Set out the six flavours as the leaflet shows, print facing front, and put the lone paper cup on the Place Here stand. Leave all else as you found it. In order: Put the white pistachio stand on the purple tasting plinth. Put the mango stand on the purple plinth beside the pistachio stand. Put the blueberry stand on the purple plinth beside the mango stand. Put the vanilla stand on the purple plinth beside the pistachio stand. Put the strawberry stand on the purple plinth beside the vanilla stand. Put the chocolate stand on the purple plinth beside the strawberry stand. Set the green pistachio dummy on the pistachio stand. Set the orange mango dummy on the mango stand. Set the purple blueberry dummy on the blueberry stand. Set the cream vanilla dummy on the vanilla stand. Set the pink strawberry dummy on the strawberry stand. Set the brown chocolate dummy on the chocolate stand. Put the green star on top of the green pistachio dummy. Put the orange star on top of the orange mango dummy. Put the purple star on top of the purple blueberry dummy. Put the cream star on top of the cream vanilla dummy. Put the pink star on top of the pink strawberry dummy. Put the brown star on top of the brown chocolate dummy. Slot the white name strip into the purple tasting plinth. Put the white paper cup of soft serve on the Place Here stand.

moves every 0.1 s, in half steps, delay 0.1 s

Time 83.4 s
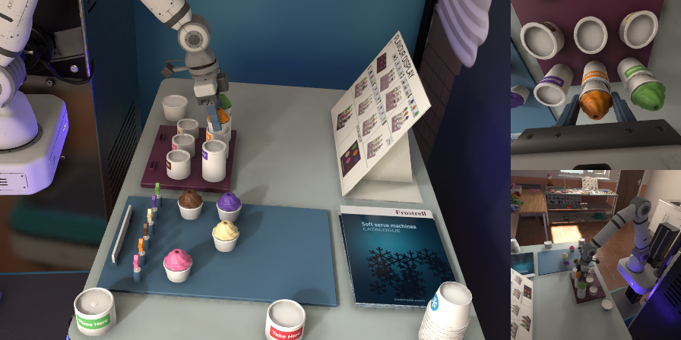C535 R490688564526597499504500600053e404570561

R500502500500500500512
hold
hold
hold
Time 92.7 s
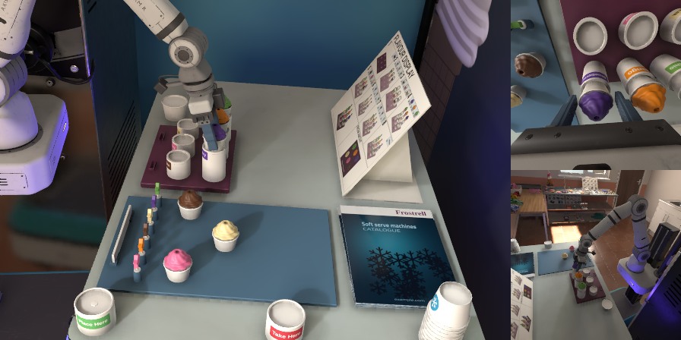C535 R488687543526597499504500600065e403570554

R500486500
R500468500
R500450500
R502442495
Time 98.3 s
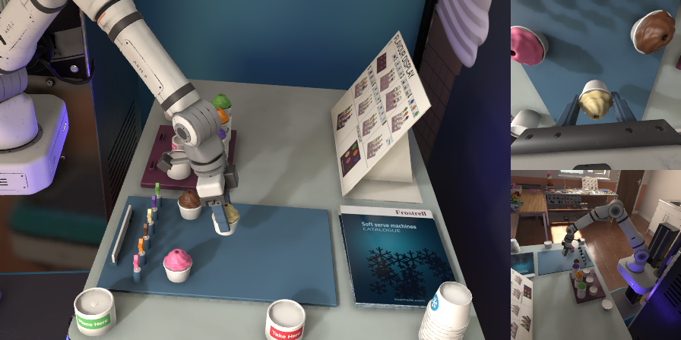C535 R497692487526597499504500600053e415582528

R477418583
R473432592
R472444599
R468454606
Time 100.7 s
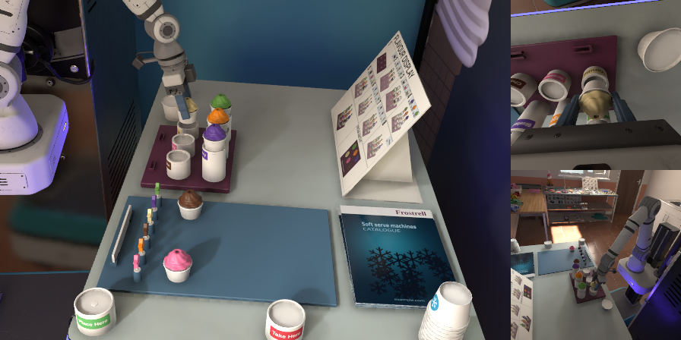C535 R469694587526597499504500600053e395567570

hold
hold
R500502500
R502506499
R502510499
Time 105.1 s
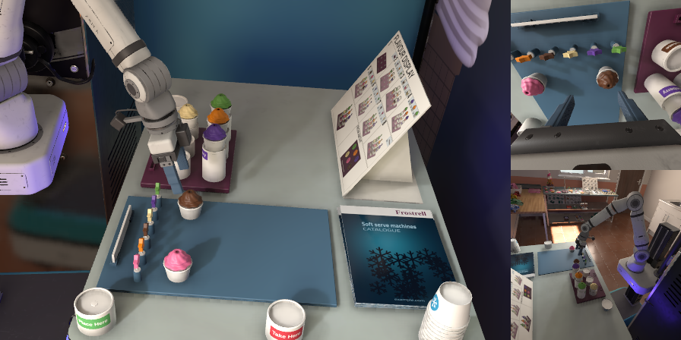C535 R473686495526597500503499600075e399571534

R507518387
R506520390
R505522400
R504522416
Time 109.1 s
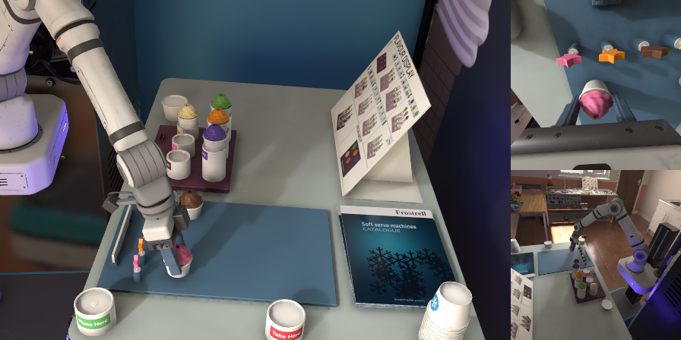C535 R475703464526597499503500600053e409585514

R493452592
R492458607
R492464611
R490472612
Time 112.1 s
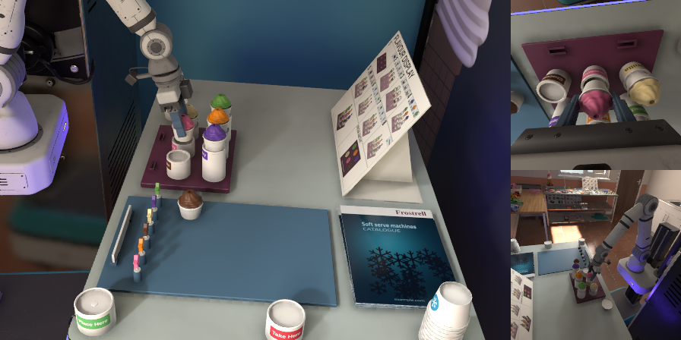C535 R468694565526597499504500600053e394566562

R500510500
R500510500
R500508500
R500504500
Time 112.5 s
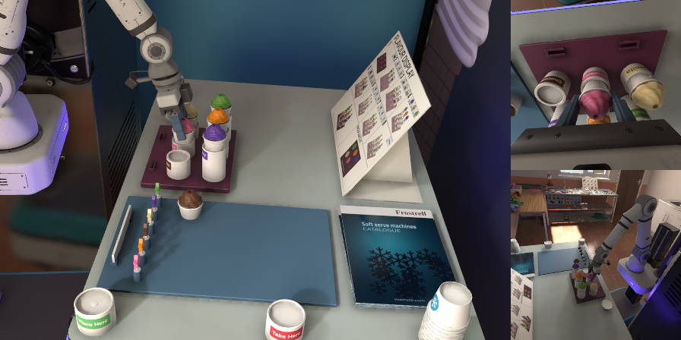C535 R468696565526597499504500600053e396567562

hold
hold
R500502500500500500512
hold
hold
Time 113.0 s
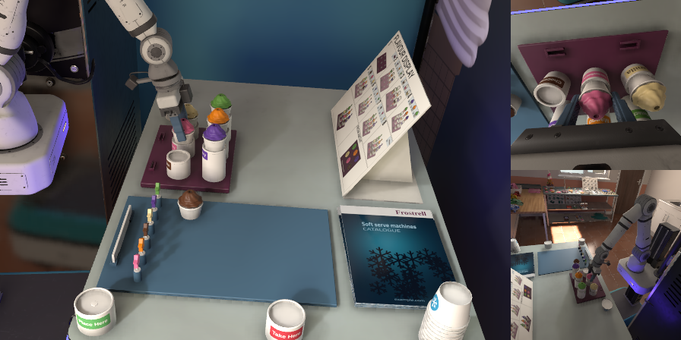C535 R468697565526597499504500600059e396567562

R500500500
hold
hold
R500494500
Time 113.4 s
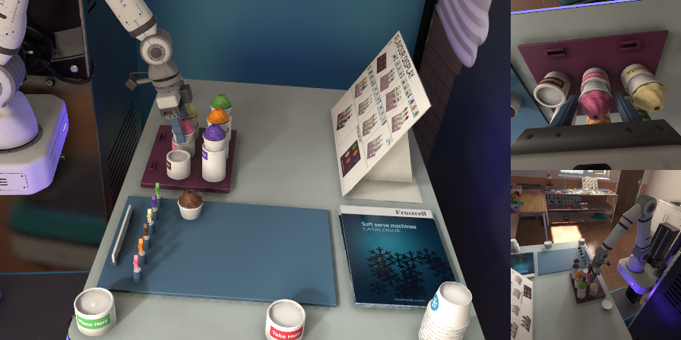C535 R468697565526597499504500600065e396567562

R500484500
R500466500
R500448500
R502438492
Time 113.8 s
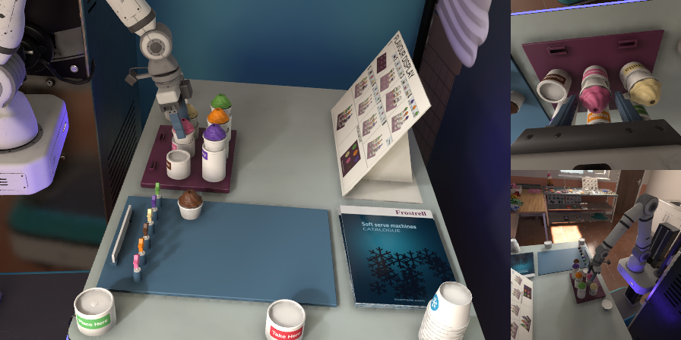C535 R468691565526597499504500600065e391565562

R505442479
R508458452500500500510
R513476423
R517490400
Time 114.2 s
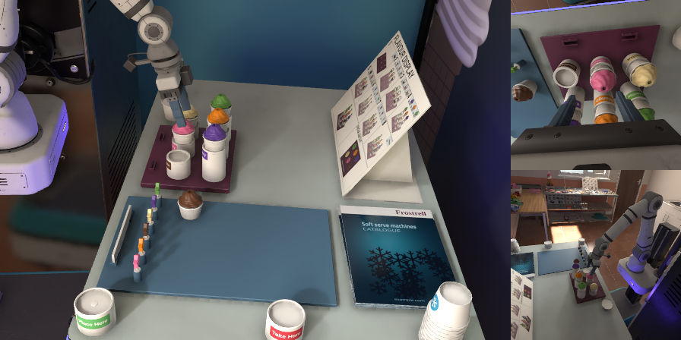C535 R470682556526597499503500600075e385563559

R517502388
R520512385
R519520383
R520524385
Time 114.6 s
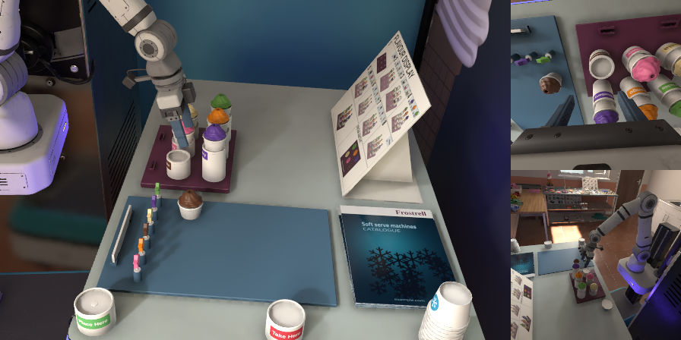C535 R473683534526597500503499600075e391565552

R517530388
R516536398
R513540415
R511536440
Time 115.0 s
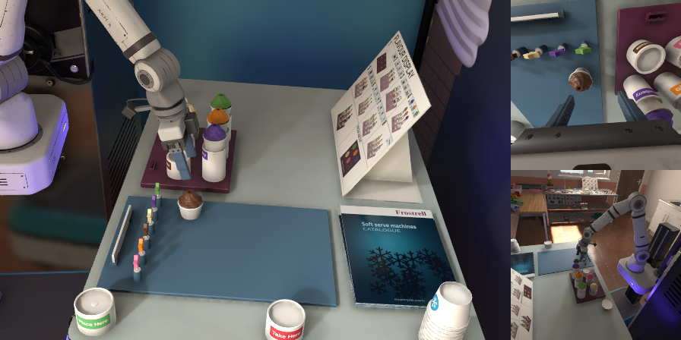C535 R476690513526597500503499600075e400570542

R504528466
R501518486
R500508496
hold
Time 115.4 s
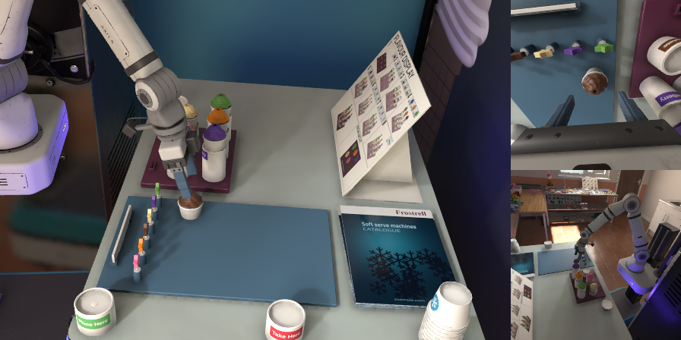C535 R477694509526597499503500600075e403572539

hold
hold
R501508502
R501518502
R503536501
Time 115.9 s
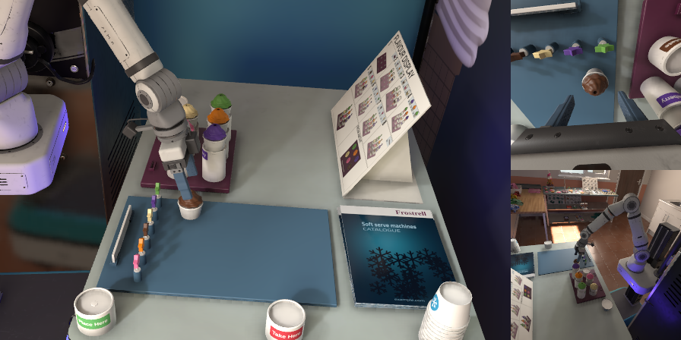C535 R477696509526597499503500600075e404573538

R502546499
R500550500
R500544500
R500532500
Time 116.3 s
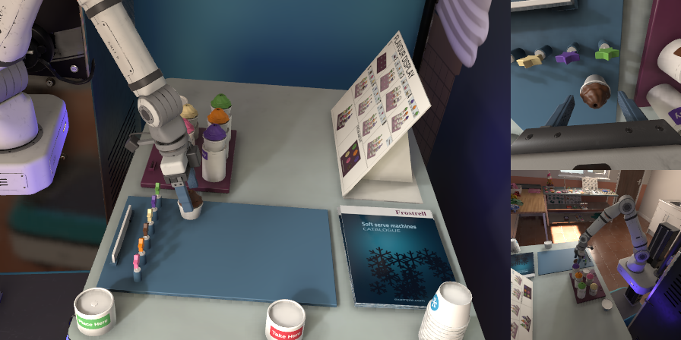C535 R477705509526597499503500600075e410576535

R500522500
hold
hold
hold
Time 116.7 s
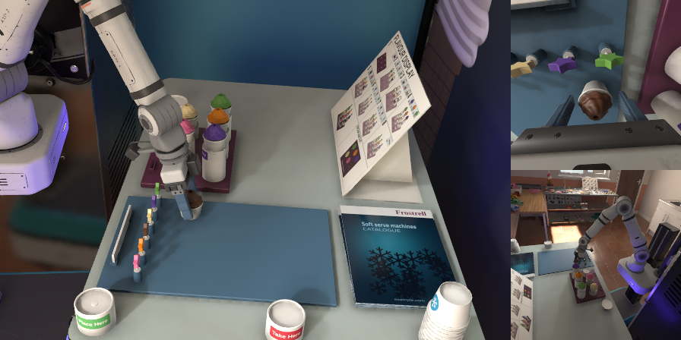C535 R477708509526597499503500600075e412578534

R500500500500500500473
hold
hold
hold
hold
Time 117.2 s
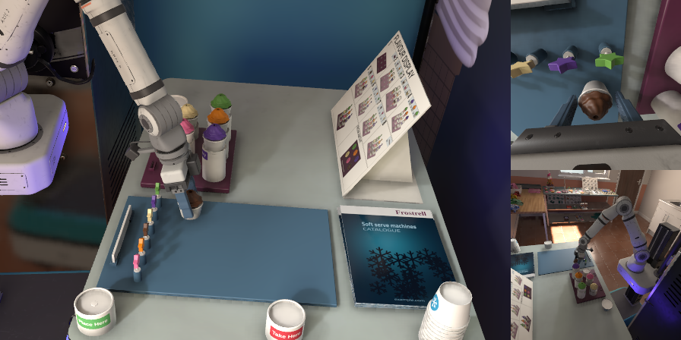C535 R477708509526597499503500600056e412578534

hold
hold
R500500500500500500495
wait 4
R500492500
R499480503
R497464511
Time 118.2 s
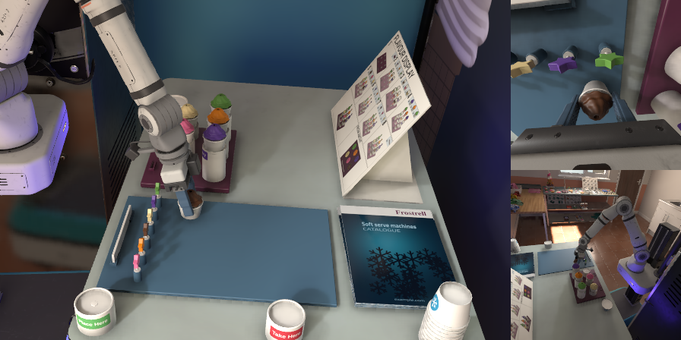C535 R478707509526597499503500600053e411577535

R491454525
R486446546
R480442568
R474446582
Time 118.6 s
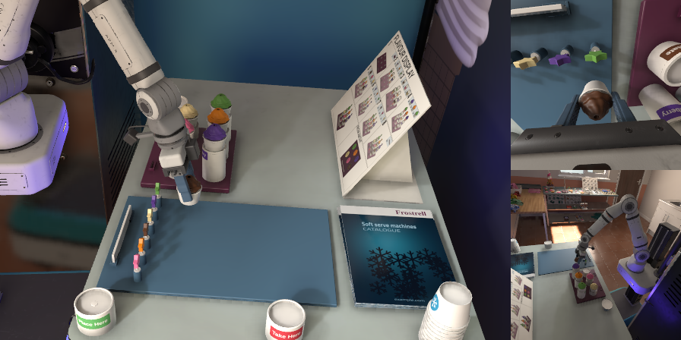C535 R476698515526597499503500600053e402571542

R472454590
R473466592
R473474589
R476488577
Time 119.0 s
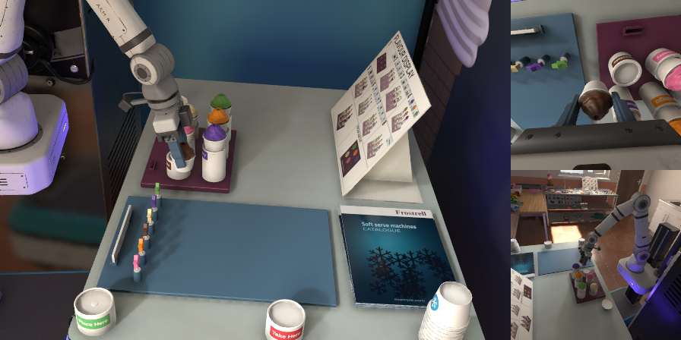C535 R470689533526597499504500600053e392565552

R480502561
R489514535
R497516515
R498512505
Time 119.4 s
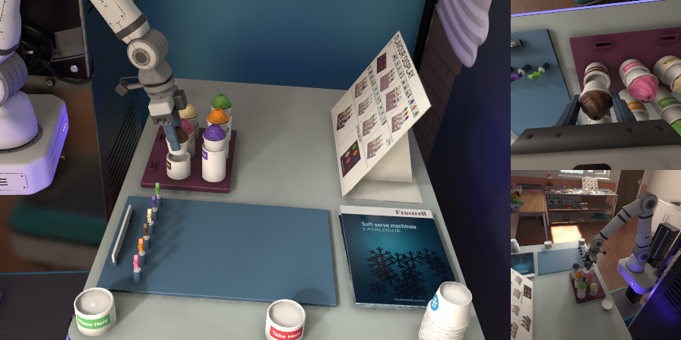C535 R467690544526597499503500600053e390565555

hold
R500500500
hold
hold
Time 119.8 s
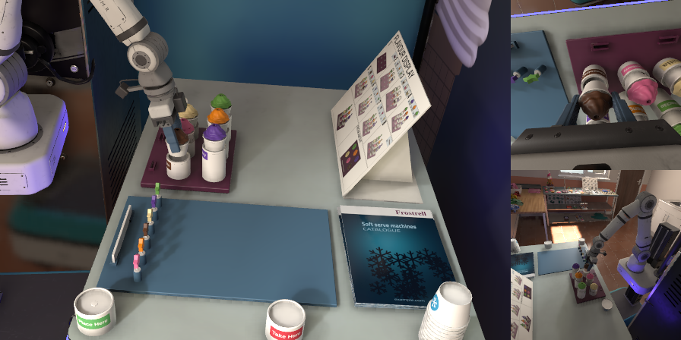C535 R467691544526597499503500600053e391565555

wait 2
R500502500
R502508499
R502510499
R502510499
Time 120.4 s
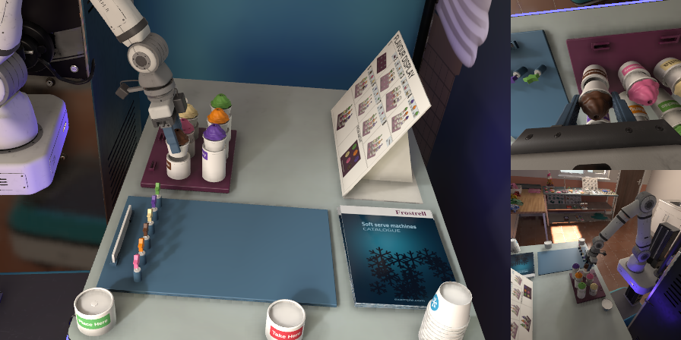C535 R467692544526597499503500600053e392565554

R500510500
R500510500
R500510500
R500508500
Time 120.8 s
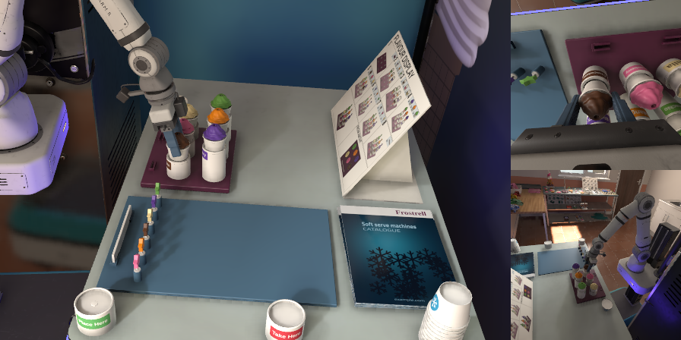C535 R467694544526597499503500600053e394566554

R500506500
hold
hold
R500502500500500500512
hold
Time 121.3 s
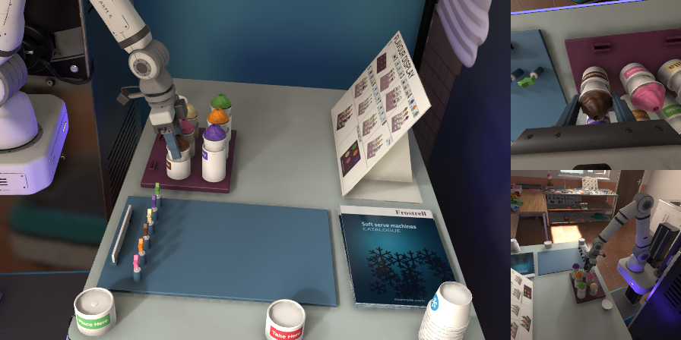C535 R467695544526597499503500600053e395566554

hold
R500500500
hold
hold
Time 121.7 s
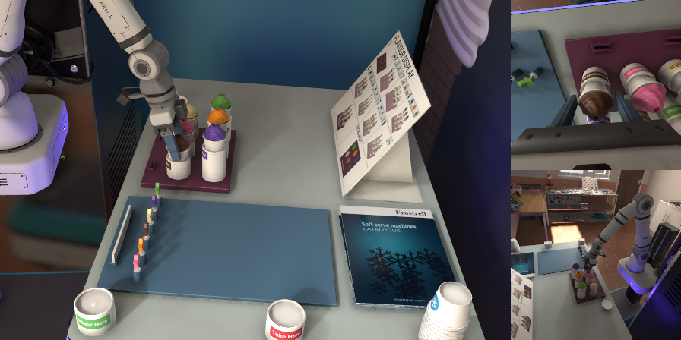C535 R467696544526597499503500600065e395566554

R500494500
R500484500
R500466500
R500446500
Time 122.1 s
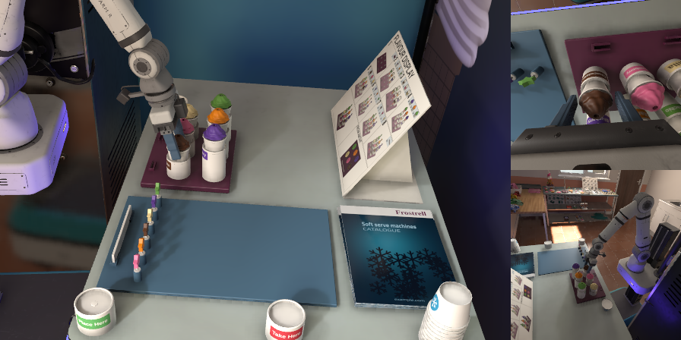C535 R467693544526597499503500600065e392565554

R498438496500494500500
R497444490498484501500
R495460482499472503500
R495476478499464503500
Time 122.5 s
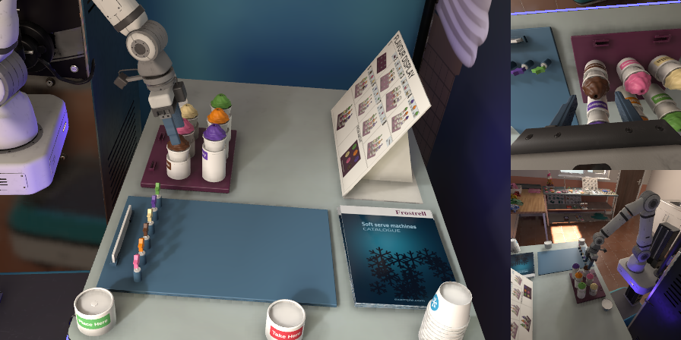C535 R467682543526597500496501600065e384563555

R493490474499460503460
R493498474498460501500
R493502474498460501500
R493504474498460501500
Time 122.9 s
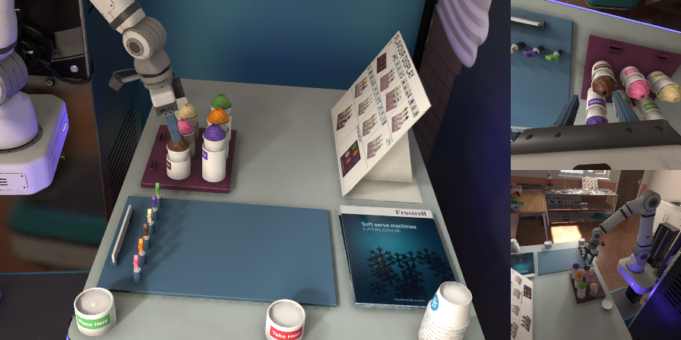C535 R465680538523597507469501595049e384563553

R493504474496460502500
R490506473496460502500
R490508473498458501500
R490508473499458503500
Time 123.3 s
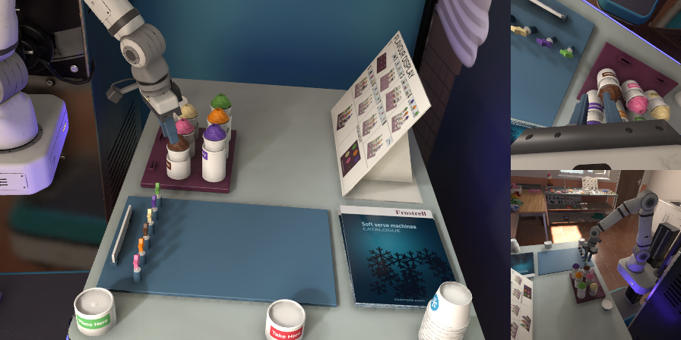C535 R464681533520597511444502583025e386564550

R493510474499460503500
R493510474496460502500
R492512473496460502500
R490512473498460501500
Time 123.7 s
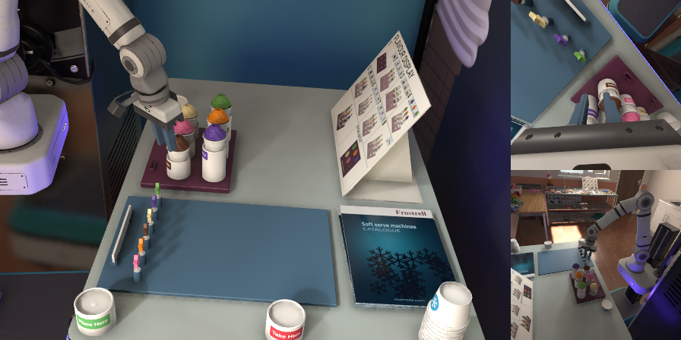C535 R462683527514598515422502563025e390565547

R490514473498460501500
R490516473498460501500
R492516473497458504500
R492518473497458504500
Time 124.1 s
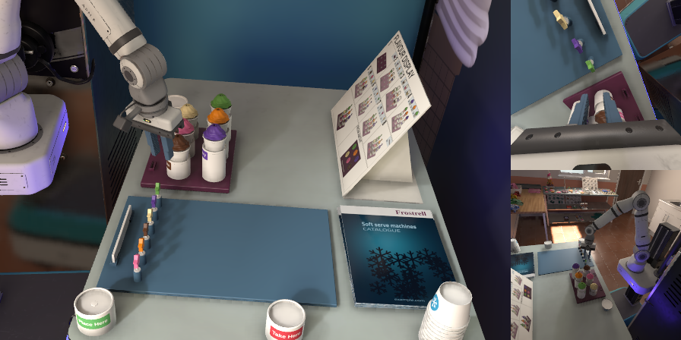C535 R460686522509598517408501539025e394567543

R492520473498460501500
R488526474498462501500
R492526477498468501500
R496524484498476501500
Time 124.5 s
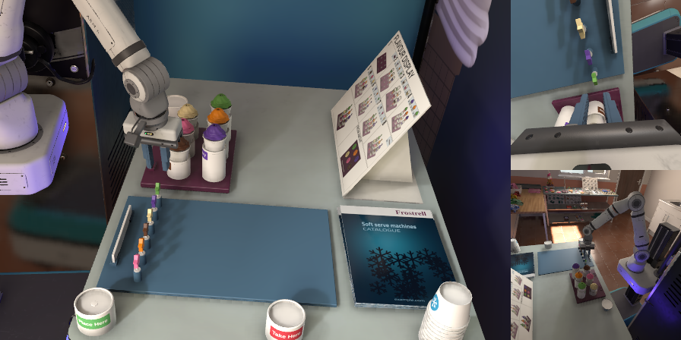C535 R458691516502598518400500509025e398570539

R498516492
R498508496500496500500
hold
R500500500
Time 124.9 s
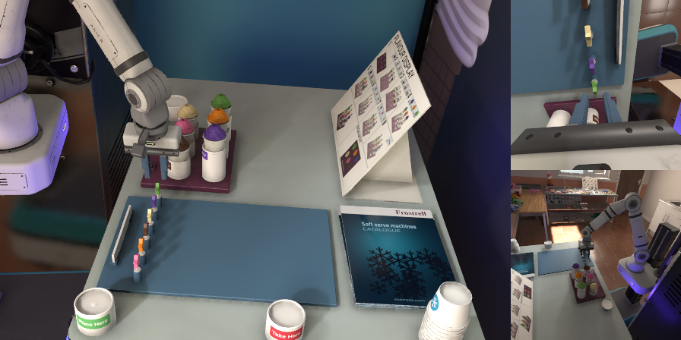C535 R458694515501598518400500504025e400571537

hold
R498500501
R500510500
R502522499
R504536500
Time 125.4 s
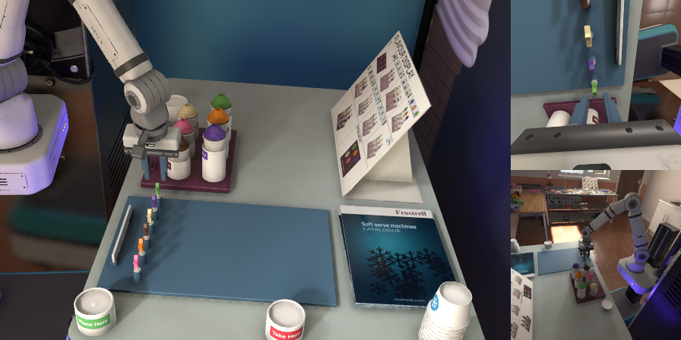C535 R458696515501598518400500504025e401572537

R504542500
R500538500
R500526500
R500512500
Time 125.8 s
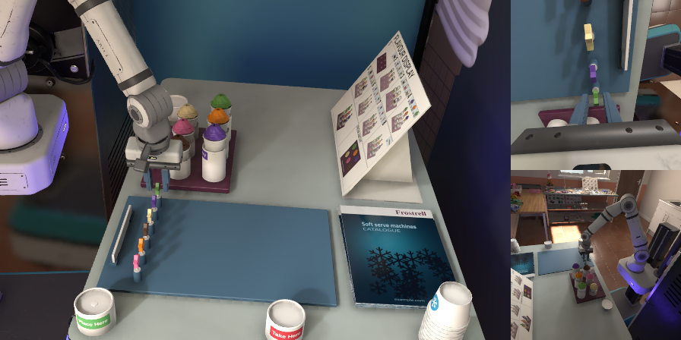C535 R458703515500598518400500504025e406574534

R500504500
hold
R500500500500500500475
hold
R500500500
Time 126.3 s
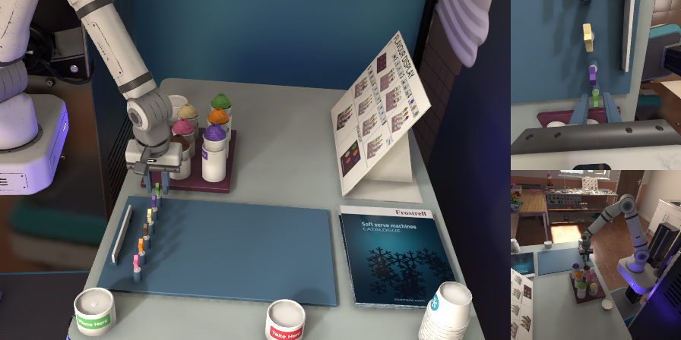C535 R458704515501598518400500504021e406575534

hold
hold
hold
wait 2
R500490500
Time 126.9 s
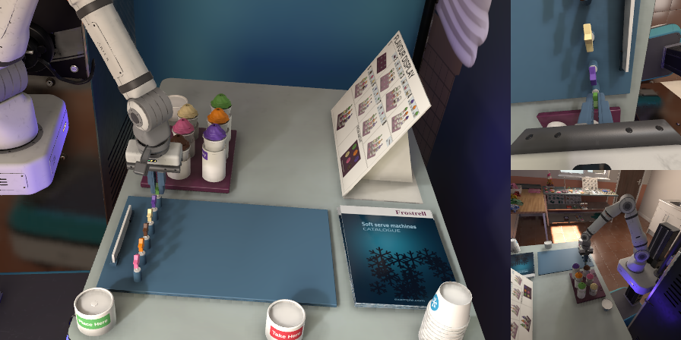C535 R458704515501598518400500504007e406575534

R500478500
R500466500
R501458502
R504446512
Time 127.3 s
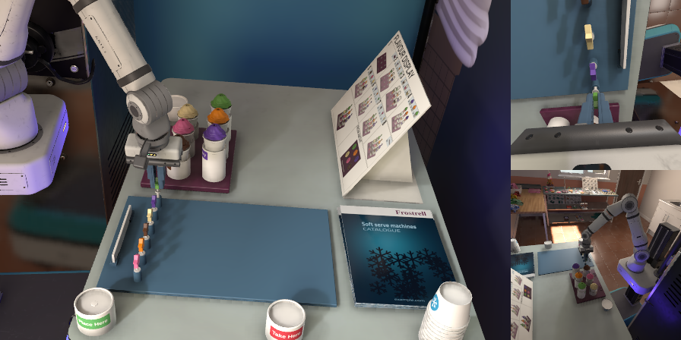C535 R458698515501598518400500504007e403572536

R512434526
R522426549
R531426570
R537434585
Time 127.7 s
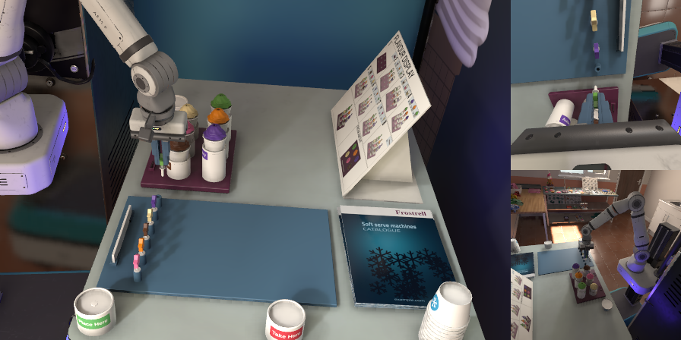C535 R462684524501599517400500504007e396568544

R540442594
R542450598
R544456602
R544462602
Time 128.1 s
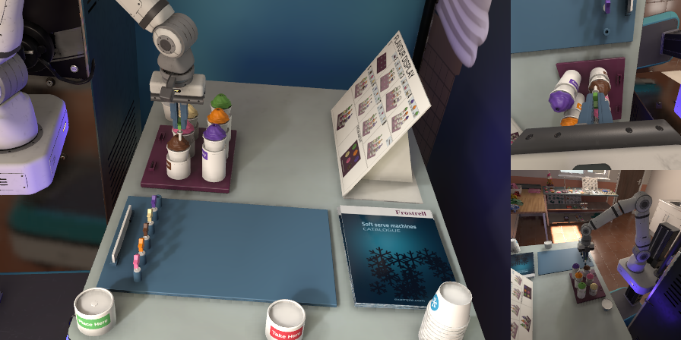C535 R471673543500599517400500504007e394566552

R544464603
R545468605
R546474607
R545480608
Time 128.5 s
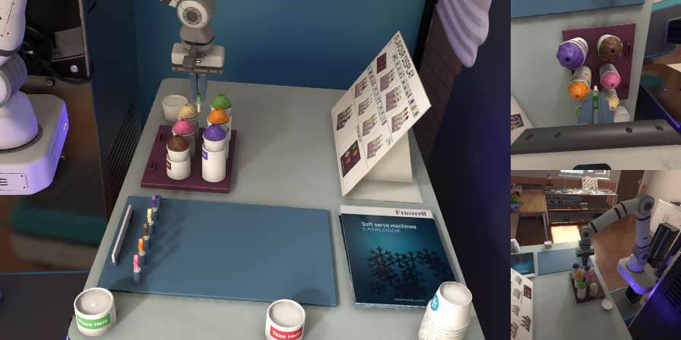C535 R480666564501599517400500504007e397567558

R543486604
R538496591
R533504573
R521512548
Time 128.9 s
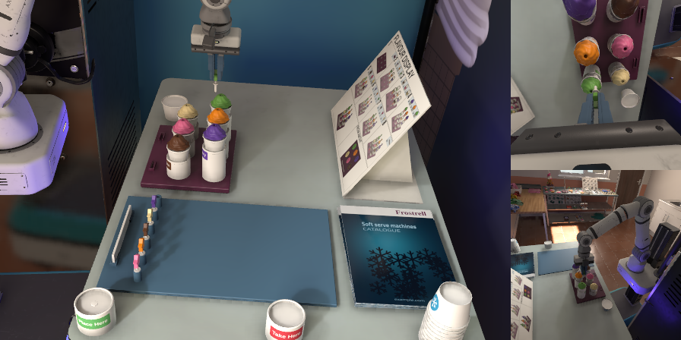C535 R488665583501599517400500504007e403570564

R511516524
R502512508
hold
hold
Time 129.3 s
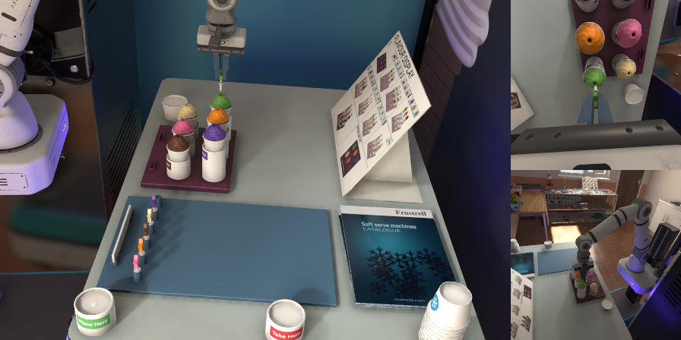C535 R489667586501598518400500504007e405571565

hold
R502502499
R504506498
R504510498
R501512497
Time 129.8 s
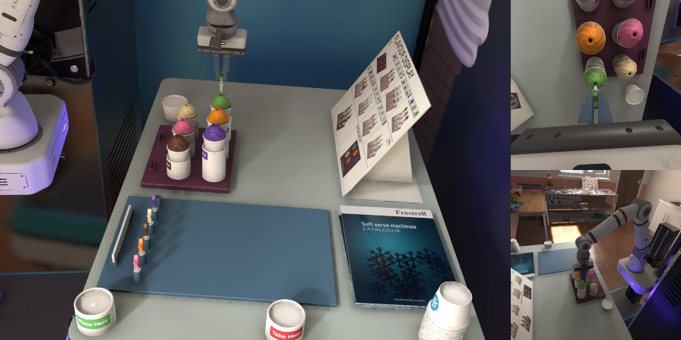C535 R490669586501598518400500504007e406571565

R499512498
R500510500
R500510500
R500512500
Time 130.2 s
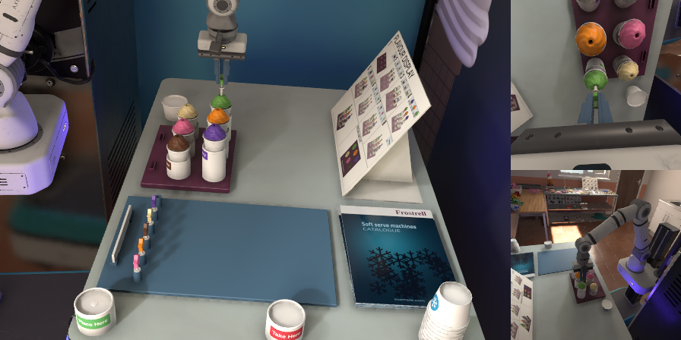C535 R490671586501598518400500504007e407571565

R500512500
R500512500
R500512500
R500512500
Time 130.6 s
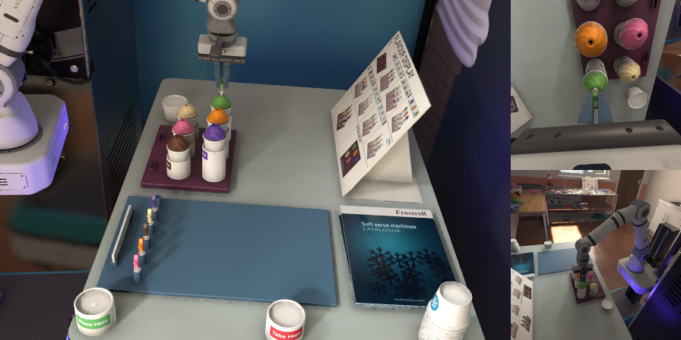C535 R490673586501598518400500504007e408572565

R500512500
R500510500
R500508500
hold
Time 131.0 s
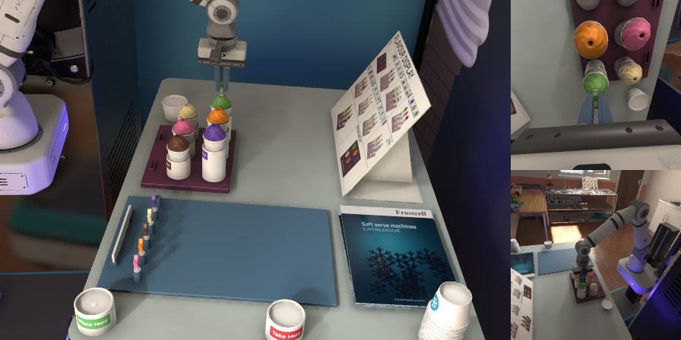C535 R490676586501598518400500504007e409573566

hold
R500500500500498500512
hold
hold
hold
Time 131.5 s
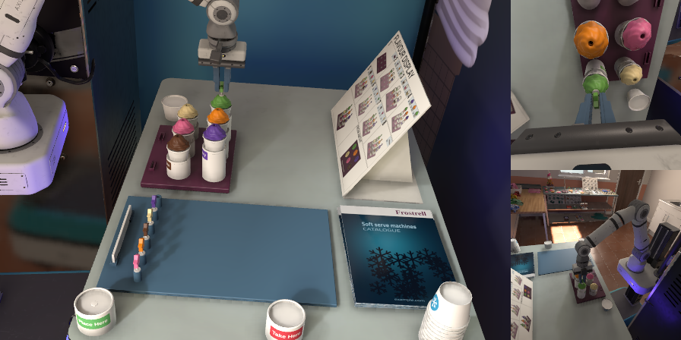C535 R490676586501598518400500503019e409573566

hold
R500490500
R499478498
R498458496
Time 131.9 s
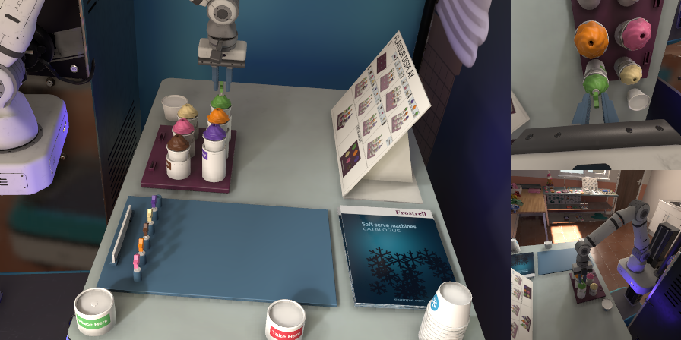C535 R490674586501598518400500503019e408572565

R496446488
R490452465
R482468437
R474486410
